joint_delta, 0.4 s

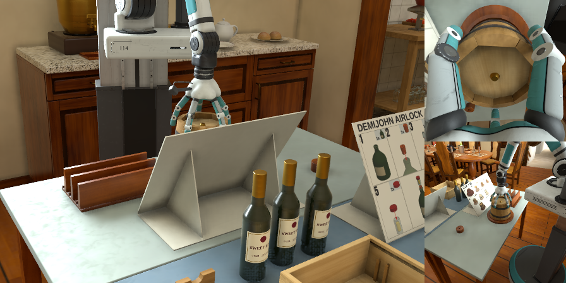R joints -25 32 128 0 20 -115, 420 167 149, 0 0 -100, -76 65 0, 158, tips 0 -91 146, 87 -28 146, 54 73 146, -53 74 146, -87 -28 146. Torso joints 780. Base. Camera 1796 -152 624, -91 23 -35, 23 97 4

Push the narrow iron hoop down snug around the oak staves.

R500478504499518501500t500495498i504499498m502504498r497503498l496499498
